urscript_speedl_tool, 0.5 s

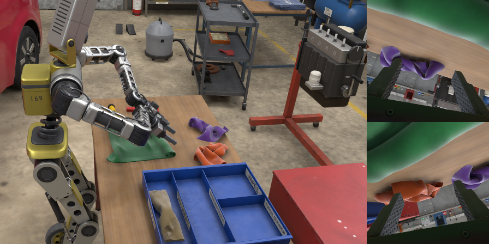R 31 1056 1735, 76 63 13, -10 -9 99, 74. L -20 1056 1893, 74 64 22, -36 10 93, 74. Base. Camera 1130, 4 49 87, 100 -7 0

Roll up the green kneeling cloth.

speedl(in_tool([-0.005, -0.011, -0.015, 0.15, 0.39, 0.48]), a=5) # right
rq_move(102) # right
speedl(in_tool([0.000, 0.012, -0.024, -0.16, 0.37, -0.48]), a=5) # left
rq_move(100) # left
set_base([0.000, 0.000, 0.000])
